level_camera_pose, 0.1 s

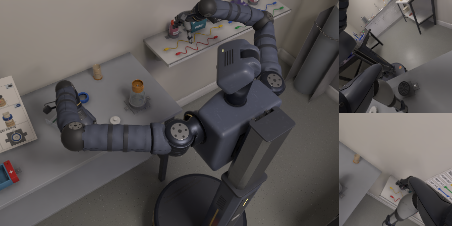R 133 931 1189, 0 100 0, -58 0 82, 96, tips 15 -12 123, 21 106 124, 4 106 125, -13 107 122, -28 104 102. L -269 1188 791, 0 100 0, -73 0 69, 92, tips 15 7 125, 21 -100 126, 4 -100 126, -13 -100 121, -28 -98 105. Base. Camera 2063, 6 78 62, 100 -8 0
R533733547500600500442500582096t500500500i500500500m500500500r500500500l500500500 L433797448500600500427500569092t500500500i500500500m500500500r500500500l500500500 B500500500

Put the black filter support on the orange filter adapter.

L433798447500600500428500570093i500499500l500498499
